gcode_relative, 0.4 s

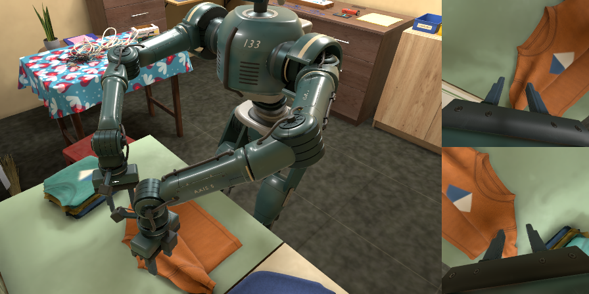R 548 4 70, 4 3 -100, 89 -45 2, 45. L 567 220 73, 2 -2 -100, -94 -33 -1, 45. Base. Camera 747 640 738, -53 -59 -61, -75 67 -1

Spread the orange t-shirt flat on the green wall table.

T1 G91 G1 X-0.7 Y-0.3 Z-35.3 A-1.6 B1.5 C-2.5 S44.6
T2 G91 G1 X3.6 Y-4.5 Z-35.9 A1.4 B1.3 C0.9 S45.2
